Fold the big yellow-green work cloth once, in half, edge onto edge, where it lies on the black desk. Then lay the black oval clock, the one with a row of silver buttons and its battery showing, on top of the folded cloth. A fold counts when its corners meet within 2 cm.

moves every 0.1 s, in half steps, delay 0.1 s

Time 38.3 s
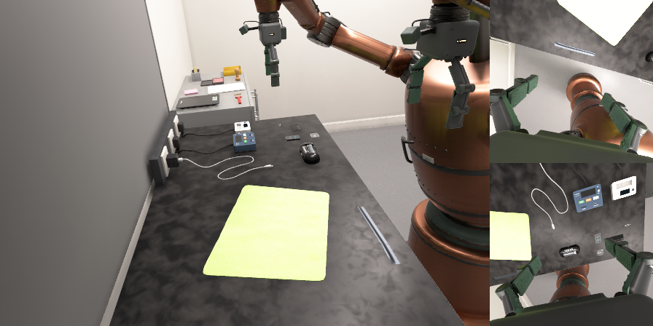C528 R515572526500600500494500600138e570545585 L590567412500600500494500600138e634542349

hold
R500506500 L500504500
R497518500e494518502 L497516500e494516499
R496536501e487536506 L496534501e490534498
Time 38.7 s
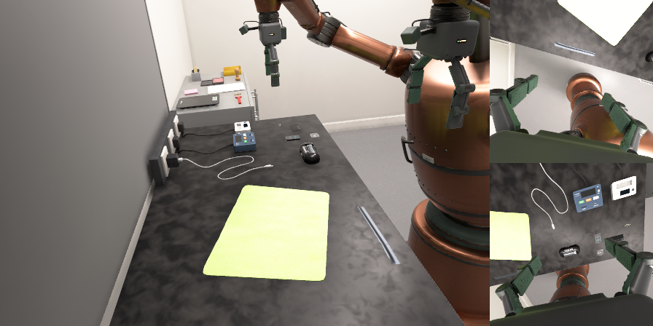C528 R515572526500600500494500600138e570545585 L590568412500600500494500600138e634542349

R494554502500500497500e482552509 L494552499500500497500e487550497
R496566501e480560514 L494562499e491556495
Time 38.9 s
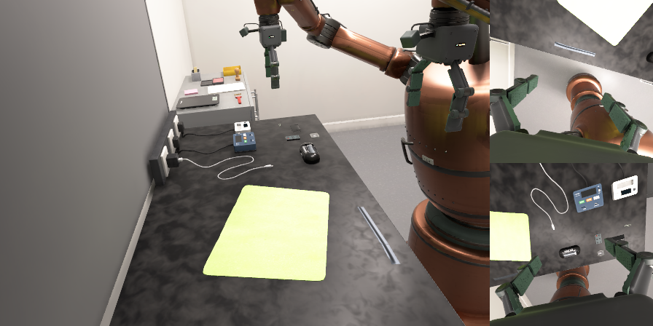C528 R515575526500600500494500600138e569548586 L590570412500600500494500600138e634545349

R500566500e480560516 L497564500e494556492
R502556499e483554514 L501556502e495550494
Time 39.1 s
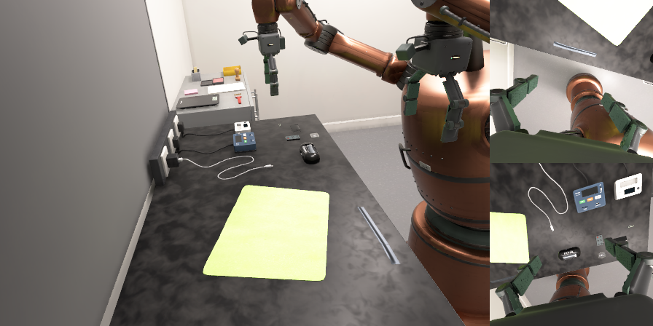C528 R514581526501600500494500600138e567553587 L589576412501600500494500600138e633549348

R500546500e484548513 L501548502e493546495
R500542500e485544510 L501542502e493544498
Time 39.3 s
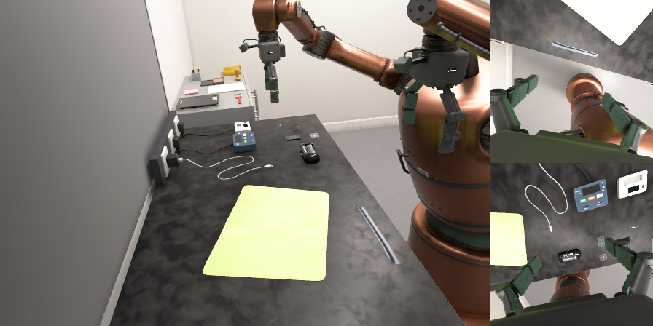C528 R514587526501600500494500600138e566558588 L589581412501600500494500600138e632554347

R500544500e483548511 L502546499e492548496
R503544500e483546511 L502544499e492548496
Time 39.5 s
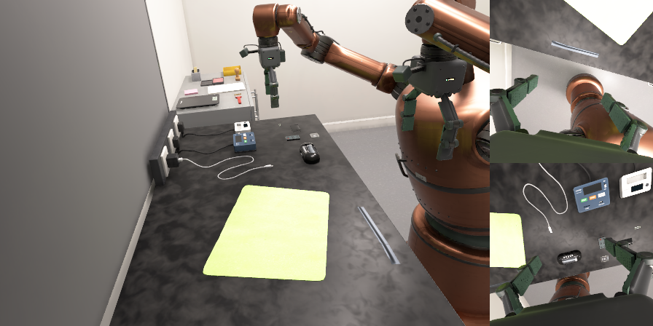C528 R514591526501600500494500600138e564562589 L589585412501600500494500600138e632558347

R503542500e485546510 L499544498e490546498
R503540500e486544511 L493548501500500497500e483548498
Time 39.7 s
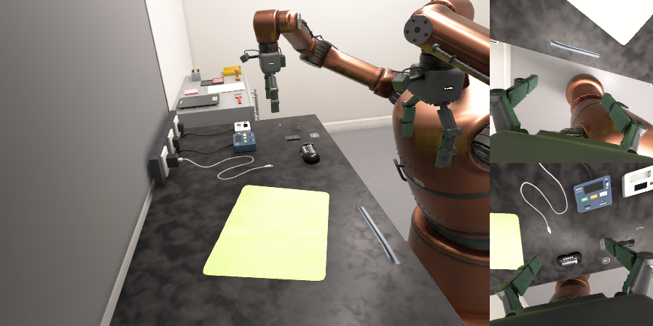C528 R514595526501600500494500600138e563566590 L589589412501600500494500600138e631562347

R503542500e484546513 L483558501501500494500e473552499
R503540500500500500500e486544511 L477560500501500492500e466554499
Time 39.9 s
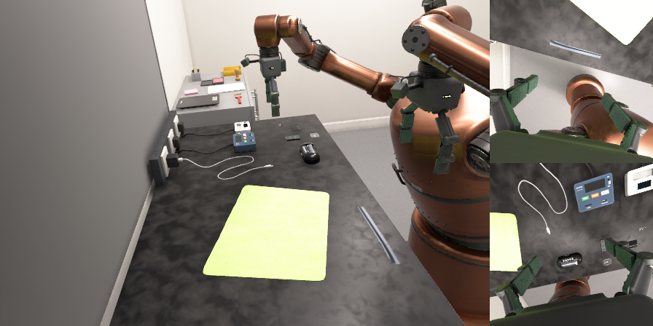C528 R515598526501600500494500600138e561570591 L589593412501600500494500600138e630566346

R506528501e486540508 L479548499e466552499
R507508502500500503500 Le477534500
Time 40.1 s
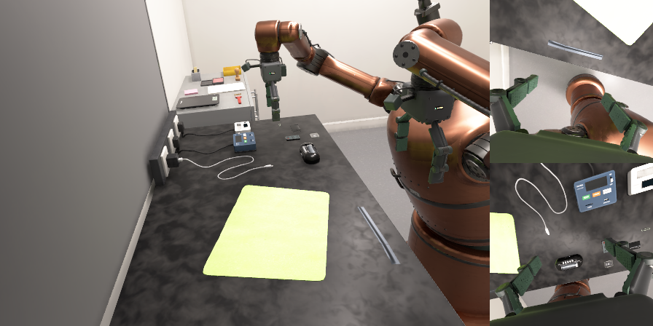C528 R515602526501600500494500600138e560574592 L587599412504600500494500600138e627571346

L497508500
hold
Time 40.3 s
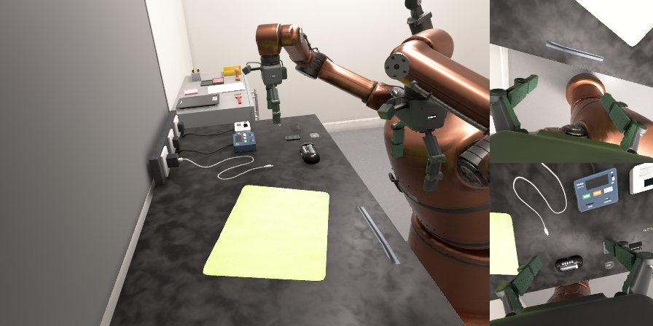C528 R515604526500600500494500600138e559577593 L585602412505600501494500600138e625575346

R503500500
hold
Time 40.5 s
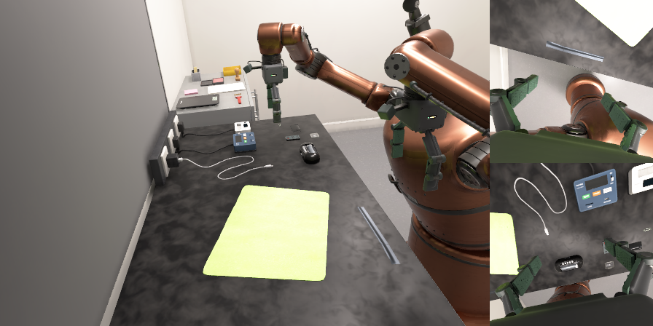C528 R516603526499600500494500600138e559577593 L585602412505600501494500600138e625576346

hold
R496504488500488500460e497492490 L476504496497488503460
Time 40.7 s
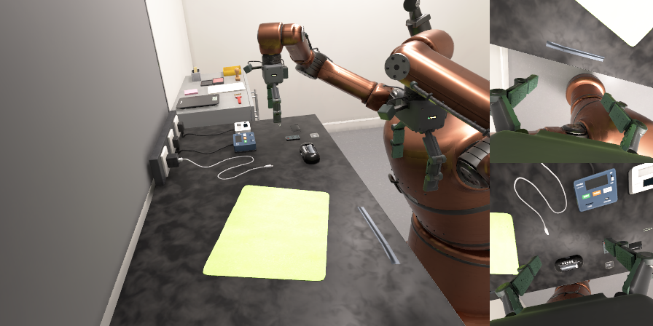C528 R515603526500600500494500600138e559577593 L585602412505600501494500600138e625576346

R490506478500478500460e498484481 L450506492495478504460e477498506
R481510464502470499460e495478471 L416512485494470505460e460498511
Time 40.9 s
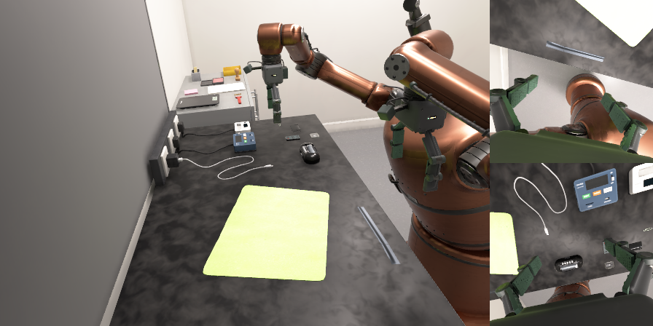C528 R515603526500600500492500600137e559577593 L585602411504600500492500600137e624575346

R476510458500468500460e494476464 L397514483495468507460e453496515
R473512450500466500460e493470457 L384514480495468509460e451496516
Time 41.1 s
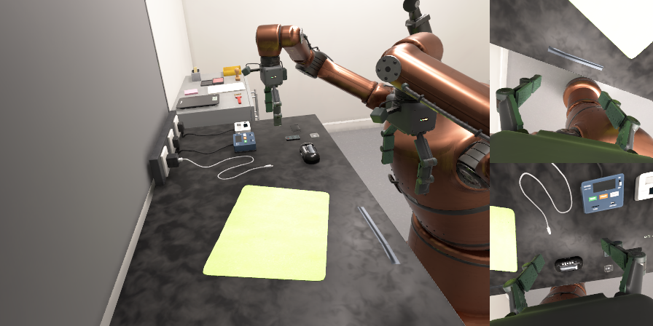C528 R514604523500600500484500599123e559575590 L578603410503600499484502599124e621575347

R468514444500466500460e494466451 L376514480495468509460e448492521
R465516438500468500460e494464441 L372516478495468509460e446488526
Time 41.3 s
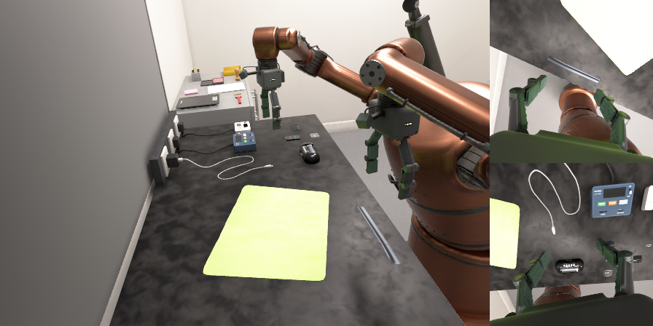C528 R512605518500600500474500596105e558573587 L568604408502600498474503597106e617575349

R463516435498468501460e493468437 L369518477493466508460e444484530
R464516434498468501460e486482434 L370516479493466511460e445482534
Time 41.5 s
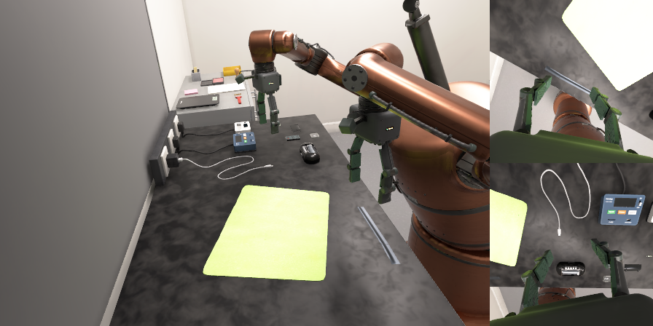C528 R508607513501600501464500593086e558570581 L557606406500600496465504593088e612574351

R464516434498468501460e479498432 L370516479493468511460e442484536
R463518432500468503465e475510430 L370516479493468511465e441480542
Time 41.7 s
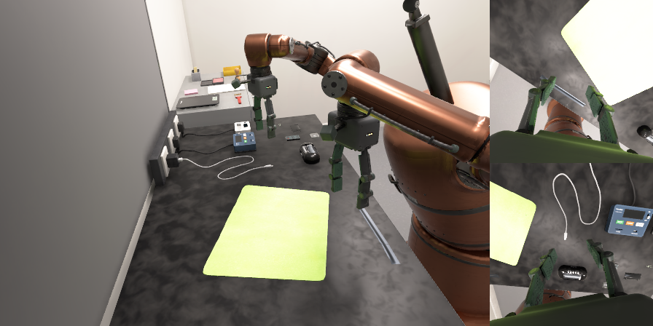C528 R505608507501600500455500589068e557567575 L546607404499600494455505589069e607572354

R463520432500468503500e473514429 L372516478493468511500e438480547
R464520434500466503500e475518428 L372514478493468511500e436482551
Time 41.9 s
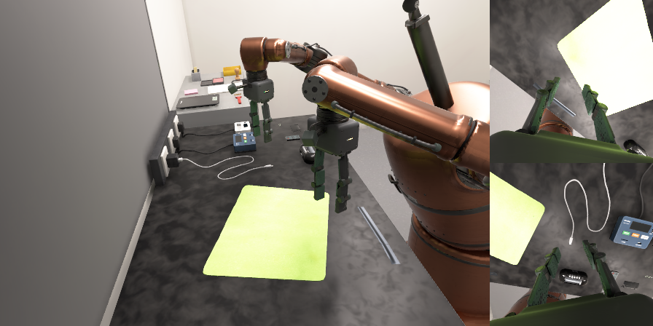C528 R502610501501600500446500584050e554568569 L534609402498600492447505584051e601571357

R464522434500466500500e477522424 L372514478493468511500
R463524435500468500500e478524422 L369516477493468511500
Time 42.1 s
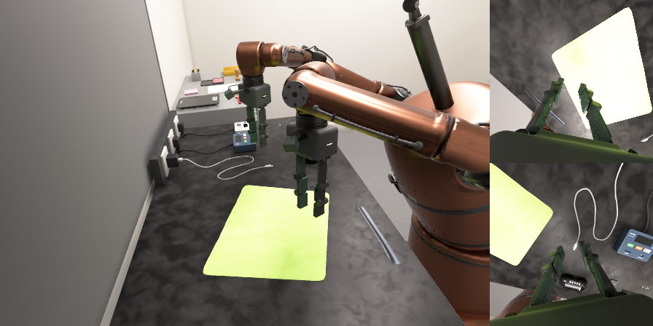C528 R499611495501600501438500579033e552569563 L523610400497599490438506579034e595569362

R464528436498468501500e484524426 L369516477493466511500
R465530438500468503500e488522428 L370518479493466511500
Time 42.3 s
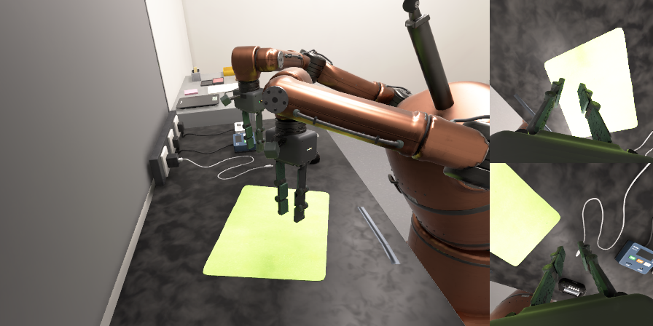C528 R496614489501600501430500572033e550571555 L512612398496599488431506572035e589568367

R467532440500468503500 L371520480493468511500
R470534444500468503500 L371524480493468511500
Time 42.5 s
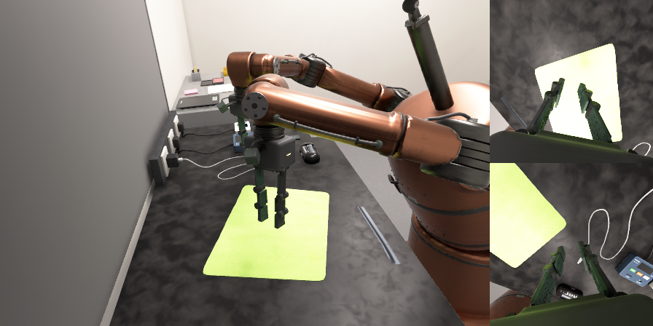C528 R493616484501600500424500565033e549573549 L500613396495599486424506564035e582569373

R474536452498468501500 L376530480493468511500
R478536464500468500500 L385536482492468512500
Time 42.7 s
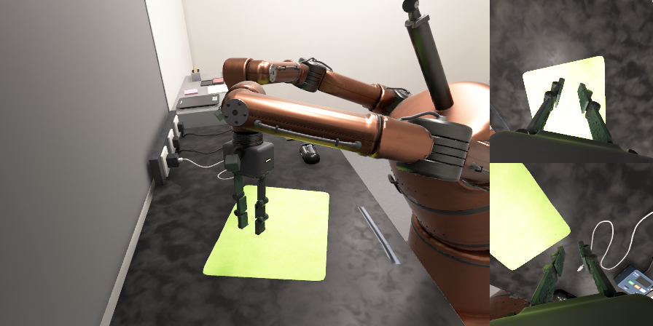C528 R490619479501600501418500557033e548576542 L489615394495599484418505556035e574571381

R485534471500468500500 L395542484490470510500
R491528479501468502500 L417542487490470510500
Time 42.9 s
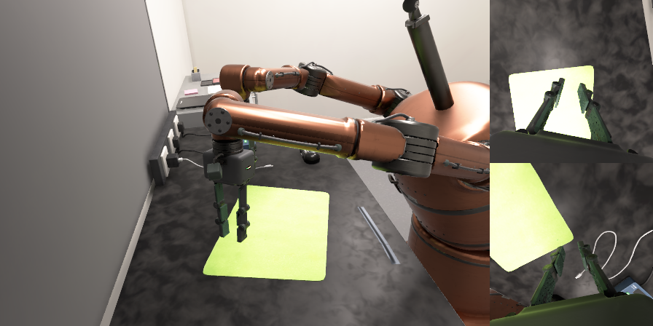C528 R488623475501600500412501548033e548578537 L479619392495598482412504548035e566575390

R496526488500468503500 L437542492492470509500
R496522495498476501500 L458534495495476509500
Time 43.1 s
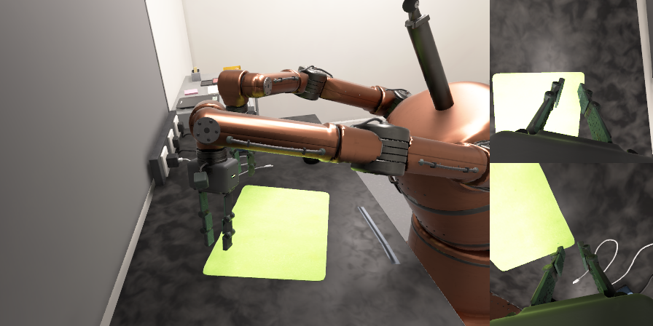C528 R487625473501600501408500540033e547580534 L471623391495598479408503540035e559580400

R499514496498484501500 L475522497495484507500
R500508500500492500500 L489510499497492505500
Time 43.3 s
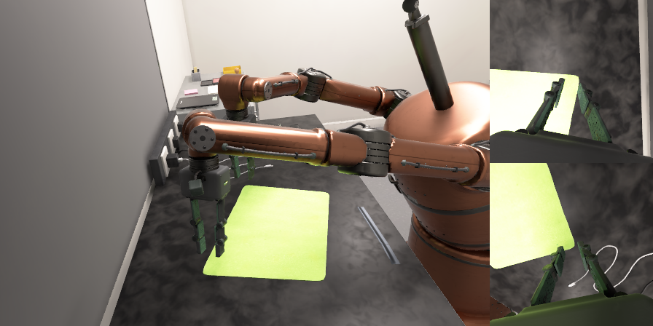C528 R486628472500600501405500531033e547582535 L467627390494597477405502531035e555585407

R502502499 L496502501
hold
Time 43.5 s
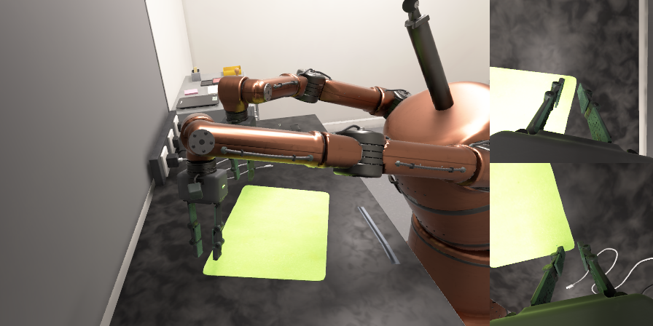C528 R486628472500600501404500528033e546582535 L465628390494597476404501528035e554586409

hold
hold
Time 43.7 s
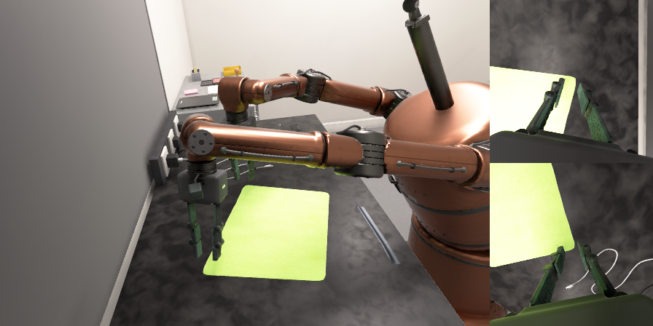C528 R486629472500600501404500528033e546583534 L465628390493597476404500528035e554586408

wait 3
R503496500 L503496500
hold
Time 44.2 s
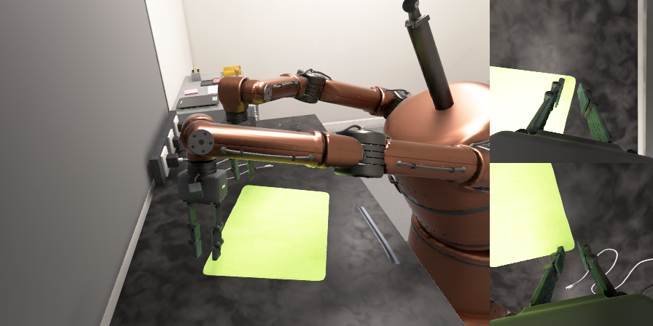C528 R486629472500600501404500528033e546583534 L465628390493597476404500528035e554586408

hold
hold
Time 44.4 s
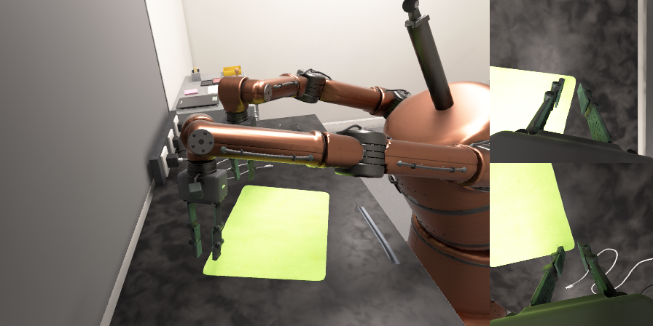C528 R486628472500600501404500528033e546582534 L465628390493597476404500528035e554585408

R501500502 L500498500
hold
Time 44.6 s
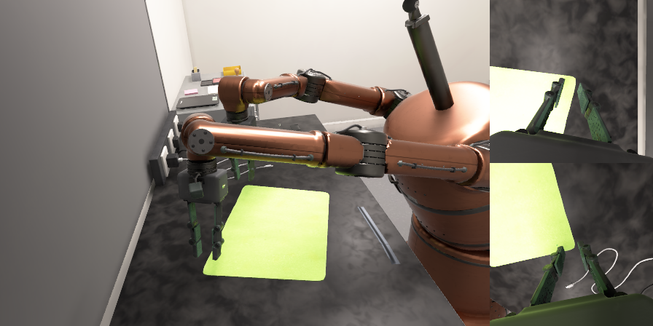C528 R486628472500600501404500528033e547582534 L465628390493597476404500528035e554585408

R501506502 L497504500
R498522501 L490520498500498500500
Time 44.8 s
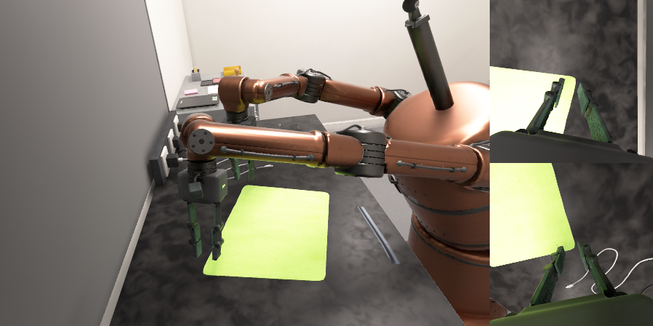C528 R486628472500600501404500528033e546582535 L465628390493597476404500528035e554586408

R497540500500498500500e494516512 L486538496
R496548501e494518515 L486548496
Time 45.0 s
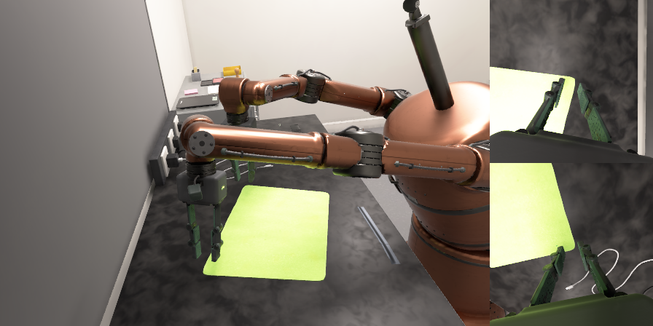C528 R486631472500600501404500528033e546583535 L464630390493597476404500528035e553587410

R498544501e493516513 L492544496500498500500
R503532500500498500500 L496534498
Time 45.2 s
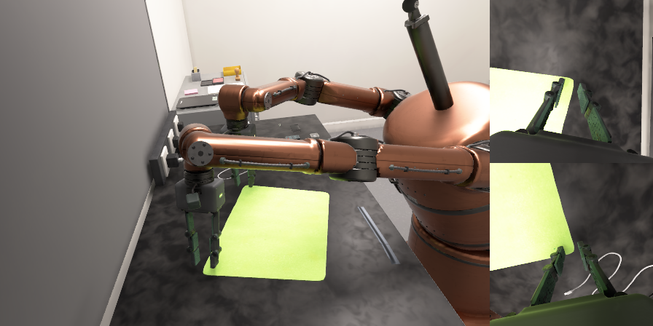C528 R485635472500600501404500527033e545585536 L463635389494597476404500527035e552590411

R501524502 L500524500
hold
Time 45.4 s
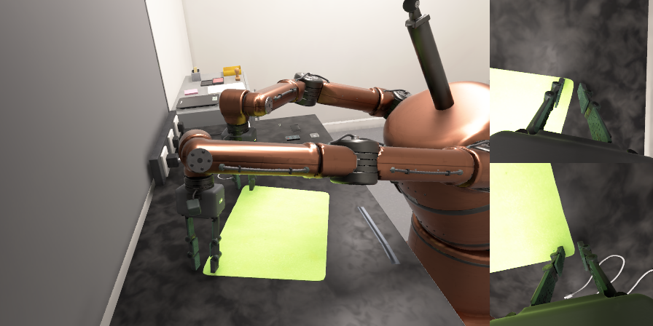C528 R486637472500600501404500527033e545586537 L463637389494597476404500526035e552592410

hold
hold
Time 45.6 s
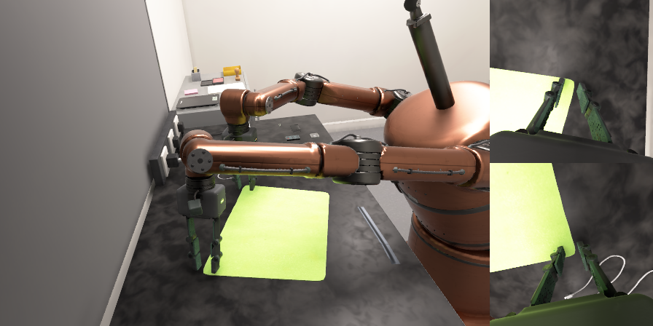C528 R486637472500600500404500526033e545586537 L463637389494597476404500526034e552591409

hold
R503508500501500502489 L500506500500500500488
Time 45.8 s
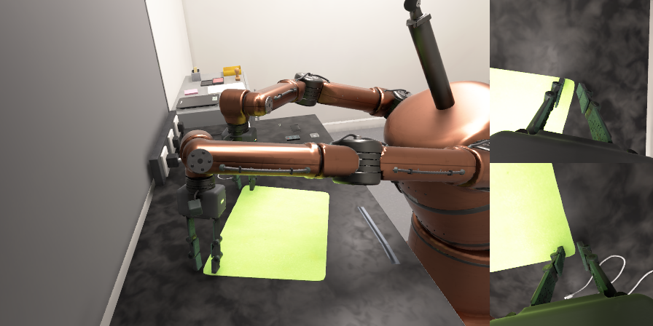C528 R486638472501600500404501526033e545586537 L464637389494597476404500526034e552591409

R509504498501500502478 L506502498500500500477
R513504497 L509502495
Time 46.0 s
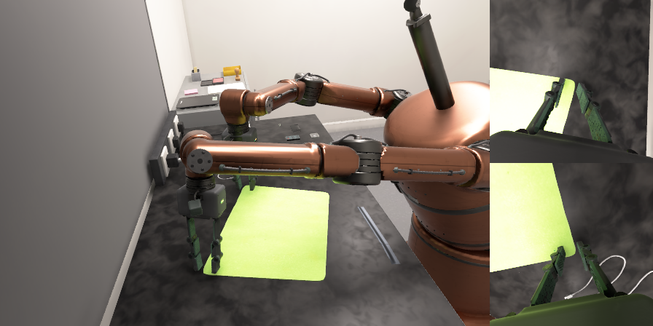C528 R486638472501600500404501526030e545586537 L464637389494597475404501526032e552591409

R515504496501500502473 L512502496501500502471
R515502496 L513502494
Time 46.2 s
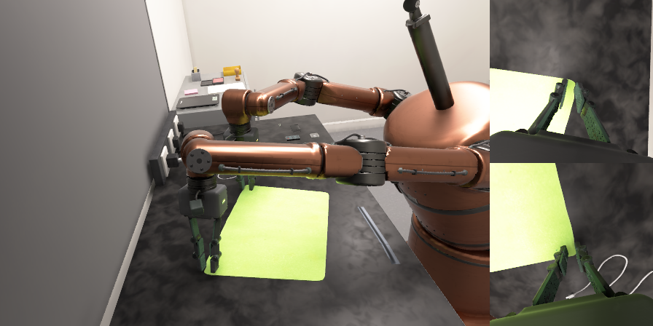C528 R488638472500600500404500526015e545586538 L465637389494597475404501526016e554590406

R515502496 L515502496
L513500497
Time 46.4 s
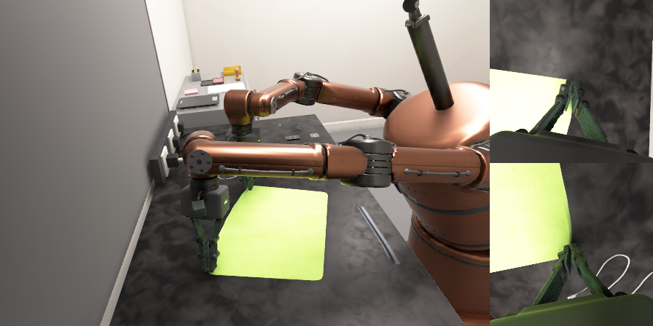C528 R489638471500600501404500527003e545586539 L466638388494597476404500527003e555588402

R509498498 L509498498500500500500
R504488499 L504488499
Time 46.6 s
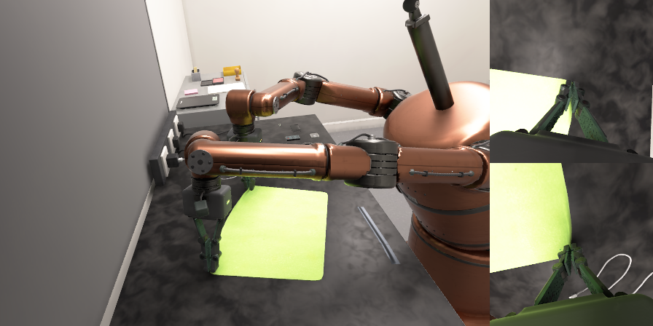C528 R490638471500600501404500527003e545586540 L467638388494597476404500527003e557587399

R504474499 L503476497
R512456498 L512456498
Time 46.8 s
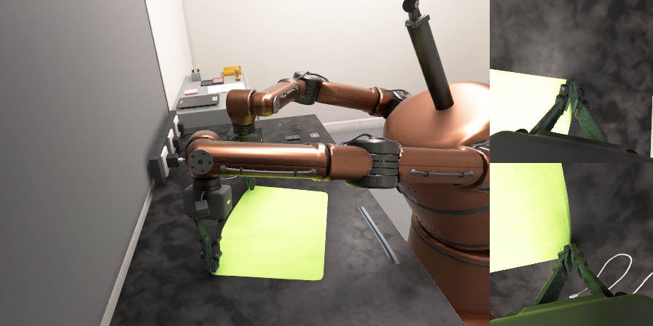C528 R490637471500600501404500526002e545586540 L467637388494597476404500527002e557586398

R519444495 L520444496
R517456496 L519456498
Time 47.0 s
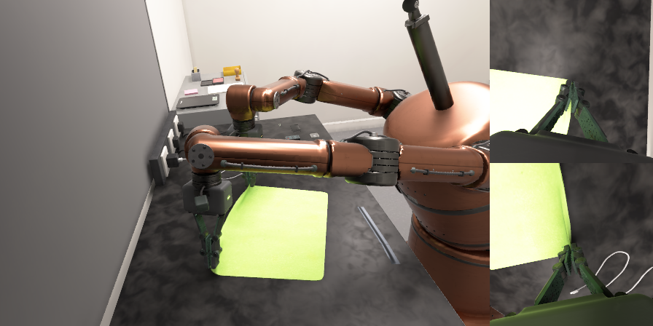C528 R491633471500600501404500526002e545584540 L468633388494597476404500527002e557585399

hold
L503496500
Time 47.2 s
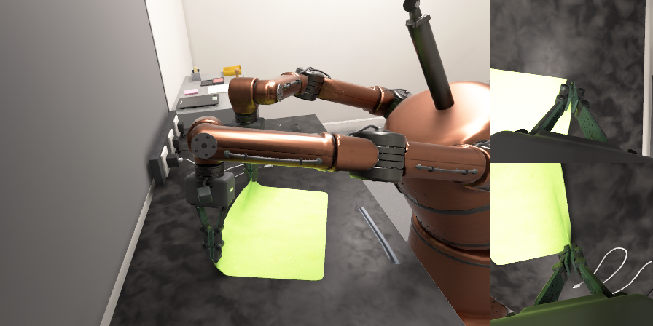C528 R493629470500600501404499526002e546582539 L470629387493597476404500527002e559582398

hold
hold
